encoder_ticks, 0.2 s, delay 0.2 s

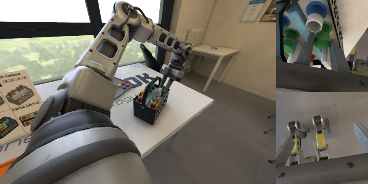R joints 107 49 -70 112 -65 115 -109, 351 -199 1047, 0 0 -100, 0 -100 0, 110. L joints -50 141 27 78 -47 90 8, 430 362 906, -38 3 -92, -9 -100 0, 29. Torso joints 302. Base. Head 58 36. Camera 86 74 1191, 43 69 -59, 85 -53 0
3268,2605,1253,3320,1307,3360,803,110,1483,3650,2356,2937,1512,3071,2133,29,302,0,0,2048,2707,2456

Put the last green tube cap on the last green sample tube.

3268,2604,1253,3319,1307,3360,802,110,1493,3651,2356,2940,1515,3078,2135,0,302,0,0,2048,2707,2457
